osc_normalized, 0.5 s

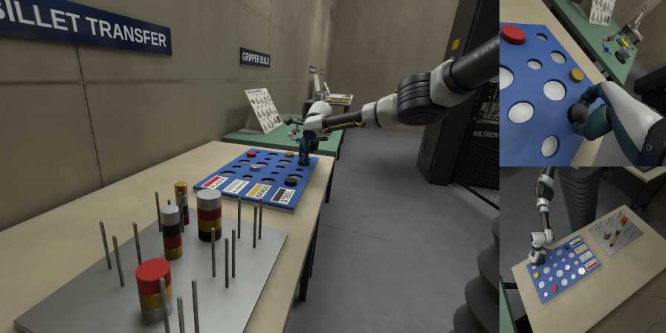R 259 -814 27, 0 0 -100, 3 -100 0, 38, tips 15 20 124, 24 72 125, 6 72 125, -11 43 55, -22 42 51. Base. Camera 406 158 339, 7 -94 -34, -100 -8 3

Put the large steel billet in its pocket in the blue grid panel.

[0.002, -0.001, -0.002, 0.000, 0.000, 0.000, 0.19, -0.019, -0.210, 0.058, 0.019, 0.116, 0.025, 0.001, 0.100, 0.030, 0.000, 0.000, 0.000, 0.000, 0.000, 0.000, 0.000, 0.000, 0.000]
